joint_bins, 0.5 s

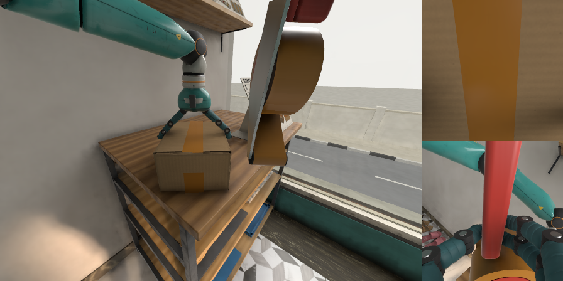R joints 41 54 -13 120 120 -55 27, 385 -60 349, 3 99 -17, 91 4 41, 16, tips 0 -18 145, 12 16 146, -12 13 146. L joints 94 31 -86 53 -82 79 -43, 594 115 96, 0 0 -100, 12 -99 -1, 126, tips 0 99 128, 12 -105 127, -12 -103 128. Torso joints 481. Base. Head 8 24. Camera 200 13 271, 91 13 -41, 14 -99 0

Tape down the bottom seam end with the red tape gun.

128 128 128 128 128 128 128 2 128 128 128 128 128 128 128 128 128 140 135 132 134 133 141 130 255 128 130 126 128 128 128 128 128 128 128 128 128 128 128 128
